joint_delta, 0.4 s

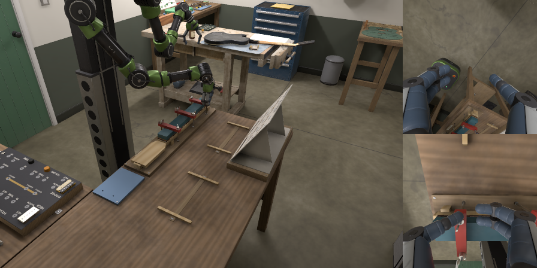R joints -46 26 68 31 -69 124, 456 245 966, 1 -1 -100, 11 -99 1, 19, tips 0 -19 129, 12 17 130, -12 18 130. L joints 98 19 111 39 -108 131, 80 702 1146, 0 0 -100, 87 50 0, 71, tips 0 45 145, 12 -43 146, -12 -44 146. Torso joints 782. Base. Camera 1129 -1088 1787, -39 72 -57, 88 48 2

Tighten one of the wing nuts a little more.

R502478534487509542485t500516490i500500500m500500500 L502498504502498500500t500501499i500500500m500500500 B500500500
